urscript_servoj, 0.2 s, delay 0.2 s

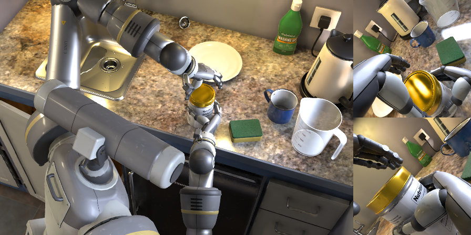R joints 58 6 -51 108 -164 30 -78, 605 213 75, -3 100 0, 100 3 1, 74, tips 13 -3 105, 18 86 105, 3 80 106, -11 81 103, -24 89 85. L joints 0 127 38 129 81 -56 72, 605 206 138, 0 0 -100, -100 0 0, 81, tips 13 13 101, 17 -94 101, 4 -95 102, -10 -96 99, -23 -91 84. Torso joints 145. Camera 137 -519 1137, 28 54 -80, 90 -44 2
servoj([1.0059, 0.1041, -0.8931, 1.8872, -2.8687, 0.5224, -1.3569]) # right
rq_move(21) # right
set_thumb([0.013, -0.003, 0.105]) # right
set_index([0.018, 0.086, 0.105]) # right
set_middle([0.003, 0.080, 0.106]) # right
set_ring([-0.011, 0.081, 0.103]) # right
set_little([-0.024, 0.089, 0.085]) # right
servoj([-0.0059, 2.2237, 0.6558, 2.2431, 1.4060, -0.9697, 1.2592]) # left
rq_move(0) # left
set_thumb([0.013, 0.013, 0.101]) # left
set_index([0.017, -0.094, 0.101]) # left
set_middle([0.004, -0.095, 0.102]) # left
set_ring([-0.010, -0.096, 0.099]) # left
set_little([-0.023, -0.091, 0.084]) # left
set_torso([0.145])

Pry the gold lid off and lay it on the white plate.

servoj([1.0078, 0.1050, -0.8942, 1.8880, -2.8674, 0.5261, -1.3573]) # right
rq_move(69) # right
set_thumb([0.013, 0.036, 0.103]) # right
set_index([0.017, 0.065, 0.109]) # right
set_middle([0.003, 0.066, 0.105]) # right
set_ring([-0.010, 0.076, 0.103]) # right
servoj([-0.0335, 2.2266, 0.6427, 2.2581, 1.3540, -0.9528, 1.3011]) # left
set_thumb([0.013, 0.007, 0.103]) # left
set_index([0.017, -0.091, 0.103]) # left
set_middle([0.004, -0.093, 0.103]) # left
set_ring([-0.010, -0.095, 0.099]) # left
set_little([-0.024, -0.093, 0.081]) # left
